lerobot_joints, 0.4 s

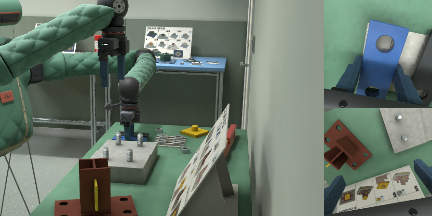R joints 104 54 -74 98 -77 115 -132, 739 -353 344, 0 0 -100, 0 100 0, 110. L joints 93 40 -95 122 -90 86 -92, 626 73 20, 0 0 -100, -12 99 0, 48. Torso joints 553. Camera 1267 -1611 602, -28 93 -24, 96 29 2
{"right_j1.pos": 104.2, "right_j2.pos": 54.2, "right_j3.pos": -74.1, "right_j4.pos": 98.3, "right_j5.pos": -77.0, "right_j6.pos": 115.3, "right_j7.pos": -131.9, "right_grip.pos": 100, "left_j1.pos": 93.5, "left_j2.pos": 40.0, "left_j3.pos": -95.0, "left_j4.pos": 121.8, "left_j5.pos": -89.7, "left_j6.pos": 86.1, "left_j7.pos": -91.7, "left_grip.pos": 43, "t1.pos": 552.8}

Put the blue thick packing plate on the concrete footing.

{"right_j1.pos": 104.2, "right_j2.pos": 54.3, "right_j3.pos": -74.1, "right_j4.pos": 98.4, "right_j5.pos": -77.0, "right_j6.pos": 115.3, "right_j7.pos": -131.8, "right_grip.pos": 100, "left_j1.pos": 93.7, "left_j2.pos": 40.1, "left_j3.pos": -94.8, "left_j4.pos": 121.8, "left_j5.pos": -89.3, "left_j6.pos": 86.2, "left_j7.pos": -91.8, "left_grip.pos": 34, "t1.pos": 552.9}
